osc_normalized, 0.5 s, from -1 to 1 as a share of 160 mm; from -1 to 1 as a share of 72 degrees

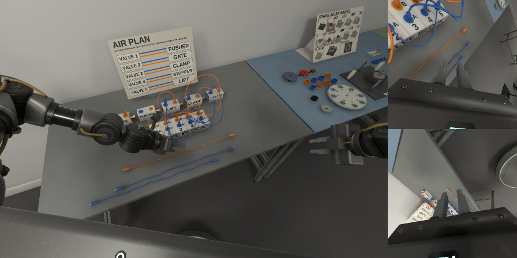R 471 -344 249, 41 28 -87, -89 -6 -45, 22. L 485 116 139, 40 -60 -69, -44 -79 42, 22. Base. Camera 123 10 749, 59 8 -81, 14 -99 0

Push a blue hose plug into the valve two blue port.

[0.000, 0.000, 0.000, 0.000, 0.000, 0.000, 0.59, -0.052, -0.525, -0.424, 0.170, -0.251, -0.358, 0.59, 0.000, 0.000, 0.000]
